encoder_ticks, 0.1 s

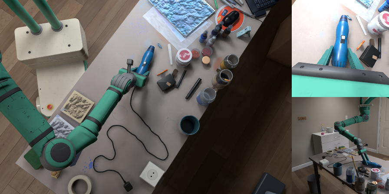R joints -23 81 -118 112 -116 34 -3, 83 559 27, -39 40 -83, 55 82 13, 55. Camera 477 494 1353, -19 4 -98, 18 98 1
1785,2970,701,3318,724,2438,2010,55

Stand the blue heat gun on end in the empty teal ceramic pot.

1786,2977,704,3326,721,2443,2011,45
